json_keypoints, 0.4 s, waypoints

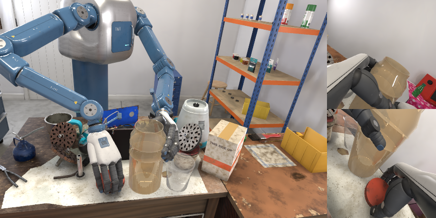R 667 -595 786, 0 0 -100, 93 -38 0, 104, tips 21 6 177, 30 132 178, 5 131 178, -18 127 173, -39 129 154. L 781 -504 947, -4 -94 -35, -99 10 -13, 134, tips 22 12 176, 30 -147 177, 6 -140 178, -18 -141 172, -39 -139 150. Camera 1169 -1088 1436, -46 78 -43, 83 54 10
{"right": {"points": [666.3, -594.7, 906.4, 609.3, -571.8, 786.2, 723.8, -618.4, 786.5], "thumb": [21.1, 6.4, 177.2], "index": [29.8, 131.8, 178.2], "middle": [5.4, 130.8, 178.0], "ring": [-17.6, 127.3, 172.6], "little": [-38.7, 129.0, 154.3]}, "left": {"points": [786.3, -391.6, 988.4, 705.1, -496.6, 936.4, 857.0, -511.4, 957.1], "thumb": [21.7, 11.8, 176.1], "index": [30.0, -147.0, 176.6], "middle": [5.8, -140.0, 177.9], "ring": [-17.6, -141.0, 172.4], "little": [-39.4, -139.3, 150.0]}}

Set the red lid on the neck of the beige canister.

{"right": {"points": [663.8, -596.4, 938.6, 613.6, -576.2, 818.5, 714.2, -617.2, 818.7], "thumb": [23.1, 34.0, 176.2], "index": [29.1, 112.8, 178.2], "middle": [5.7, 119.8, 176.9], "ring": [-17.6, 127.1, 172.6], "little": [-38.7, 129.4, 154.3]}, "left": {"points": [786.5, -391.5, 988.6, 713.2, -497.3, 937.7, 849.2, -510.6, 956.2], "thumb": [21.7, -22.9, 181.3], "index": [28.9, -127.1, 181.7], "middle": [5.8, -122.0, 177.9], "ring": [-17.6, -133.9, 172.4], "little": [-39.4, -135.3, 152.0]}}
